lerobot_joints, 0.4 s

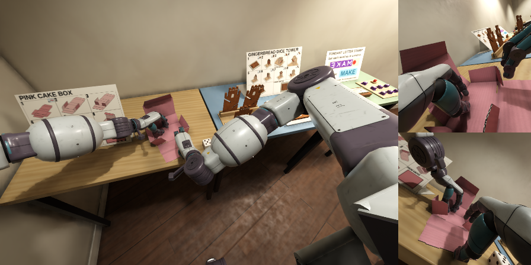R joints 93 38 -125 128 -13 -90 117, 581 -73 48, 53 1 -85, 85 0 53, 85, tips 21 6 153, 30 111 154, 6 111 155. L joints 94 38 -111 93 26 -6 67, 742 -6 27, 13 -38 -92, -68 64 -36, 14, tips 21 -41 152, 30 -76 155, 6 -76 155. Torso joints 529. Base. Camera 147 -25 642, 62 -20 -76, -31 -95 0
{"right_j1.pos": 93.3, "right_j2.pos": 38.5, "right_j3.pos": -124.6, "right_j4.pos": 128.3, "right_j5.pos": -12.6, "right_j6.pos": -90.3, "right_j7.pos": 117.1, "right_grip.pos": 71, "right_thumb_x.pos": 20.9, "right_thumb_y.pos": 5.6, "right_thumb_z.pos": 153.1, "right_index_x.pos": 29.6, "right_index_y.pos": 110.7, "right_index_z.pos": 154.4, "right_middle_x.pos": 5.7, "right_middle_y.pos": 111.3, "right_middle_z.pos": 154.7, "left_j1.pos": 94.4, "left_j2.pos": 38.3, "left_j3.pos": -111.3, "left_j4.pos": 93.0, "left_j5.pos": 26.1, "left_j6.pos": -6.5, "left_j7.pos": 67.4, "left_grip.pos": 12, "left_thumb_x.pos": 21.2, "left_thumb_y.pos": -41.3, "left_thumb_z.pos": 152.4, "left_index_x.pos": 29.7, "left_index_y.pos": -75.6, "left_index_z.pos": 154.5, "left_middle_x.pos": 5.9, "left_middle_y.pos": -75.7, "left_middle_z.pos": 154.9, "t1.pos": 529.2, "forward.pos": 0.0, "left.pos": 0.0, "turn_left.pos": 0.0}

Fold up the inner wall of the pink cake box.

{"right_j1.pos": 93.8, "right_j2.pos": 37.9, "right_j3.pos": -124.0, "right_j4.pos": 126.0, "right_j5.pos": -11.9, "right_j6.pos": -88.4, "right_j7.pos": 117.1, "right_grip.pos": 72, "right_thumb_x.pos": 21.0, "right_thumb_y.pos": 5.7, "right_thumb_z.pos": 152.8, "right_index_x.pos": 29.6, "right_index_y.pos": 110.8, "right_index_z.pos": 154.4, "right_middle_x.pos": 5.7, "right_middle_y.pos": 110.9, "right_middle_z.pos": 154.2, "left_j1.pos": 93.5, "left_j2.pos": 38.1, "left_j3.pos": -111.0, "left_j4.pos": 92.2, "left_j5.pos": 25.8, "left_j6.pos": -6.2, "left_j7.pos": 67.3, "left_grip.pos": 28, "left_thumb_x.pos": 19.5, "left_thumb_y.pos": -22.2, "left_thumb_z.pos": 155.5, "left_index_x.pos": 29.6, "left_index_y.pos": -74.6, "left_index_z.pos": 154.6, "left_middle_x.pos": 5.9, "left_middle_y.pos": -75.6, "left_middle_z.pos": 154.9, "t1.pos": 528.6, "forward.pos": 0.0, "left.pos": 0.0, "turn_left.pos": 0.0}
